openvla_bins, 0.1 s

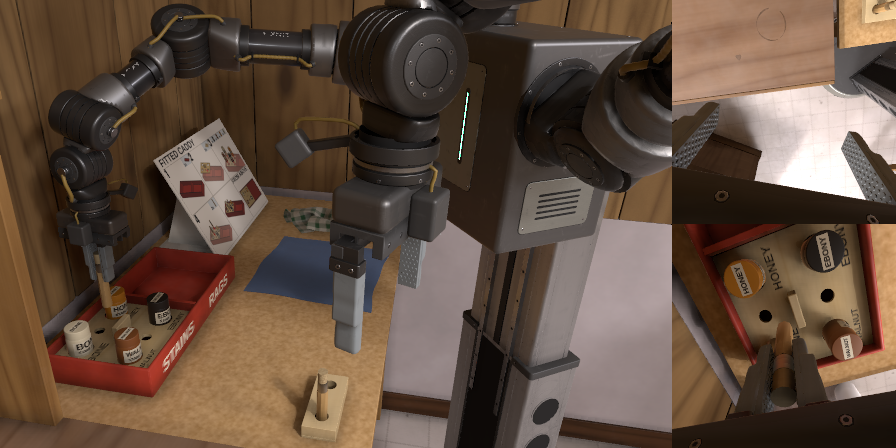R -424 89 985, -2 91 42, 96 13 -23, 17. L 41 69 483, -3 91 42, 52 -34 78, 110. Base. Camera 683, 3 -91 -42

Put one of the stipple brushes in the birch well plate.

122 137 134 128 124 125 0 128 128 128 128 128 128 255 128 128 128
